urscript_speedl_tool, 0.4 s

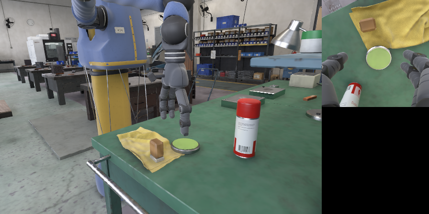R 40 211 586, 0 100 1, -30 -1 95, 121, tips 0 -73 176, 15 71 178, -15 71 178. Camera 1175, -1 28 96, 100 3 0

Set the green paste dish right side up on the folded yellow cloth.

speedl(in_tool([-0.090, 0.031, 0.052, 0.01, 0.00, 0.36]), a=5)
rq_move(52)
set_thumb([0.000, 0.000, 0.000])
set_index([0.000, 0.000, 0.000])
set_middle([0.000, 0.000, 0.000])
